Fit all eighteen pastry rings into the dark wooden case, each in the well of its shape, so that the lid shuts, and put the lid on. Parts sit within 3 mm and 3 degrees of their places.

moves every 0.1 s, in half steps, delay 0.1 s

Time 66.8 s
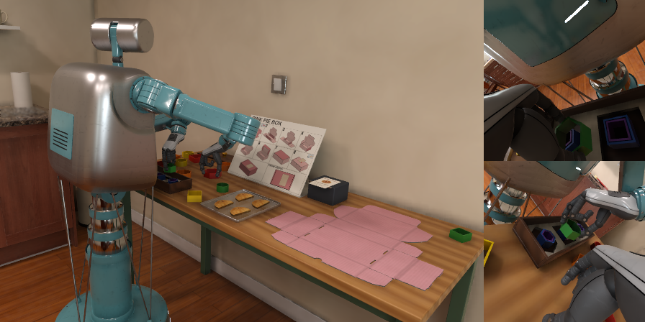C516 R478624631499600501410499544031t515515624i515579626m507543574e504561554 L432621638500600500526500596028t515484624i515426625m506455563e384590694

R544528480499498499500 L518514463
R529522488 L508520479
R516512494 L505514493
L501504499
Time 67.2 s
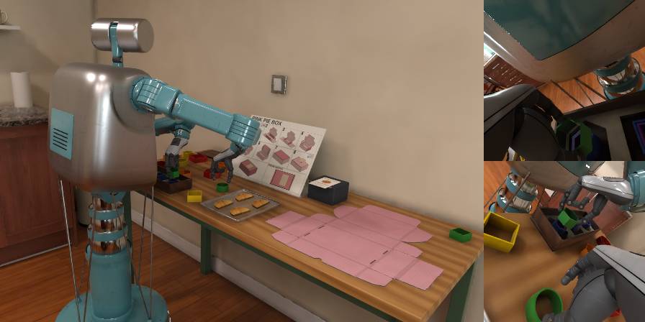C516 R486629628500600501409499542031t515515624i515579626m507543574e503562553 L435623631500600500526500597028t515484624i515426625m506455563e387590690

hold
hold
Rt501497500i500503500
R500504500t501492500i500508500 L499502501
R500506500t500492500 L497506500500498503500
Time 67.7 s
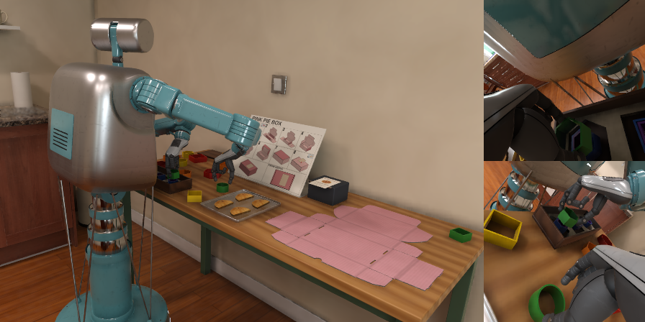C516 R487629627500600501409500542032t515514624i515580626m507543574e503562553 L435624631500600500526500597028t515484624i515426625m506455563e387591690

R500508500 L499508499
R500510500 L500510500
R500510500 L501510501
R500510500 L501510501
